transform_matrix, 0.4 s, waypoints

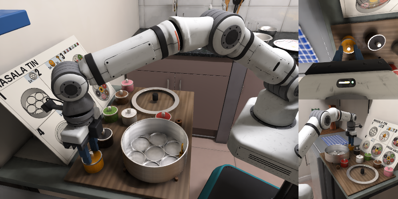R 430 602 70, 0 0 -100, 41 -91 0, 34. Camera 72 793 490, 51 -65 -56, -80 -60 -3
matrix: 0.911 0.412 -0.002 0.430 0.412 -0.911 -0.002 0.602 -0.003 0.001 -1.000 0.070; gripper: 0.034

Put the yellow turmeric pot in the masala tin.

matrix: 0.911 0.412 -0.002 0.430 0.412 -0.911 -0.001 0.602 -0.002 0.000 -1.000 0.066
